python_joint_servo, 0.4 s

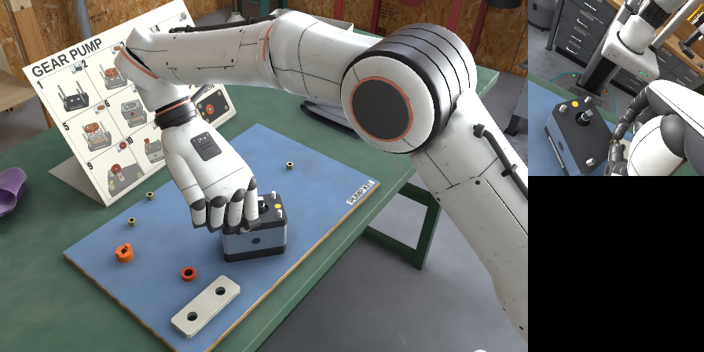R joints 5 43 67 -46 135 137, 595 -56 99, 0 0 -100, -98 22 0, 0, tips 22 51 154, 26 79 157, 10 64 89, -15 61 79, -31 60 72. Torso joints 505. Base. Camera 199 396 708, 44 -62 -64, -82 -58 0
arm.servo_j([0.096, 0.757, 1.164, -0.804, 2.361, 2.385])
arm.gripper.move(0.000)
arm.move_thumb(0.022, 0.051, 0.154)
arm.move_index(0.026, 0.079, 0.157)
arm.move_middle(0.010, 0.064, 0.089)
arm.move_ring(-0.015, 0.061, 0.079)
arm.move_little(-0.031, 0.060, 0.072)
torso.move(0.505)
base.move(0.000, 0.000, 0.000)

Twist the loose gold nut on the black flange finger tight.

arm.servo_j([0.097, 0.760, 1.165, -0.796, 2.351, 2.394])
arm.gripper.move(0.003)
arm.move_thumb(0.023, 0.048, 0.154)
arm.move_index(0.026, 0.082, 0.157)
arm.move_ring(-0.015, 0.060, 0.079)
